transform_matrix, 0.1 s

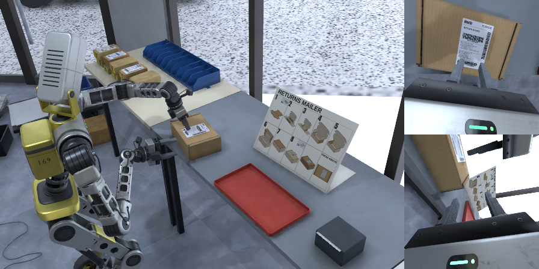R 441 -59 909, 100 -1 -9, 9 0 100, 60. L 545 53 924, 29 -1 -96, -2 -100 0, 34. Base. Camera 38 -1446 1948, 30 77 -57, 91 -41 -7
right matrix: 0.008 0.089 0.996 0.441 1.000 0.001 -0.008 -0.059 -0.001 0.996 -0.089 0.909; gripper: 0.060
left matrix: 0.956 -0.021 0.293 0.545 -0.019 -1.000 -0.007 0.053 0.293 0.001 -0.956 0.924; gripper: 0.034
base: 0.000 0.000 0.000

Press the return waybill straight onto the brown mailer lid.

right matrix: 0.008 0.089 0.996 0.442 1.000 0.000 -0.008 -0.059 -0.001 0.996 -0.089 0.909
left matrix: 0.956 -0.020 0.292 0.544 -0.019 -1.000 -0.006 0.053 0.292 0.000 -0.956 0.930
